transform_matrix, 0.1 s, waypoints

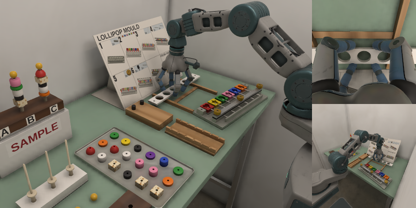R 711 -124 879, 0 0 -100, 69 72 0, 62, tips 0 -40 157, 40 0 157, 0 41 157, -41 0 157. Base. Camera 143 758 1434, 51 -68 -52, -79 -62 4
matrix: -0.720 0.694 -0.001 0.711 0.694 0.720 0.003 -0.124 0.003 0.001 -1.000 0.879; gripper: 0.062; thumb: 0.000 -0.040 0.157; index: 0.040 0.000 0.157; middle: 0.000 0.041 0.157; ring: -0.041 0.000 0.157
base: 0.000 0.000 0.000

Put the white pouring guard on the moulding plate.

matrix: -0.720 0.694 -0.002 0.711 0.694 0.720 0.002 -0.124 0.003 0.001 -1.000 0.883; gripper: 0.047; thumb: 0.000 -0.027 0.153; index: 0.020 0.000 0.150; middle: 0.000 0.021 0.150; ring: -0.020 0.000 0.150
